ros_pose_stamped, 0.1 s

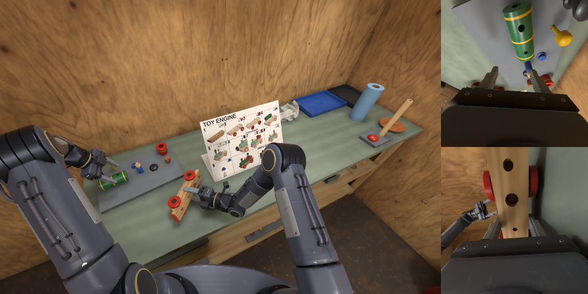R 448 182 50, 25 95 -18, -5 -17 -98, 56. L 478 503 122, 24 -36 -90, 95 28 14, 70. Base. Camera 54 9 770, 69 6 -72, 9 -100 0
right_pose: {position: {x: 0.4482, y: 0.1822, z: 0.0503}, orientation: {x: -0.761, y: 0.099, z: -0.083, w: 0.636}}
right_gripper: {position: 0.0560}
left_pose: {position: {x: 0.4779, y: 0.5026, z: 0.1223}, orientation: {x: 0.597, y: 0.771, z: -0.072, w: 0.210}}
left_gripper: {position: 0.0697}
base: {forward: 0.0000, left: 0.0000, turn_left: 0.000}

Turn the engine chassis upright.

right_pose: {position: {x: 0.4484, y: 0.1823, z: 0.0509}, orientation: {x: -0.760, y: 0.099, z: -0.083, w: 0.637}}
right_gripper: {position: 0.0460}
left_pose: {position: {x: 0.4750, y: 0.5323, z: 0.1221}, orientation: {x: 0.530, y: 0.814, z: -0.091, w: 0.221}}
base: {forward: 0.0001, left: 0.0000, turn_left: 0.000}
